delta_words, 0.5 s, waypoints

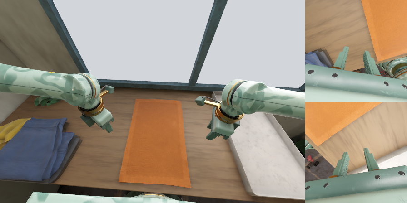R 226 416 194, 0 100 1, 38 -1 93, 38. L -189 413 217, -1 100 1, 79 1 -61, 38. Base. Head 3 50. Camera 1350, 0 77 64, 100 0 0

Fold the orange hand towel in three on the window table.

R left 25 up 15 away 78 tipaway 3 ccw 7 tipright 1 open 3 L right 35 up 18 away 75 tipaway 3 cw 21 tipleft 1 open 3 B500500500
